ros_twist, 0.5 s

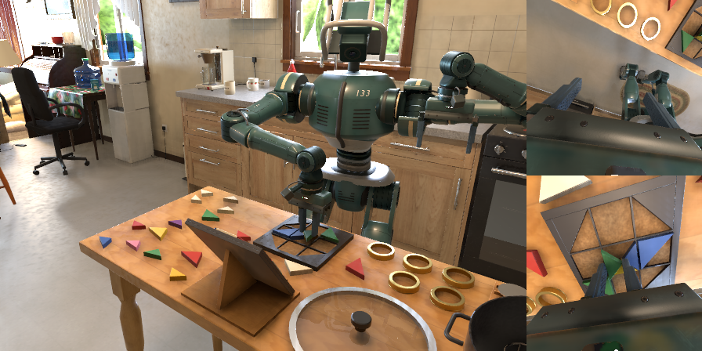R 440 18 46, 0 0 -100, -18 -98 0, 28. L 255 318 282, 0 0 -100, 0 -100 0, 110. Base. Camera 1368 364 590, -82 -44 -36, -46 89 -1

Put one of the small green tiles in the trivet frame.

right_twist: {linear: {x: -0.002, y: 0.003, z: -0.017}, angular: {x: 0.00, y: 0.00, z: 0.00}}
right_gripper: {position: 0.026}
left_twist: {linear: {x: 0.000, y: 0.000, z: 0.000}, angular: {x: 0.00, y: 0.00, z: 0.00}}
left_gripper: {position: 0.110}
cmd_vel: {linear: {x: 0.000, y: 0.000}, angular: {z: 0.000}}
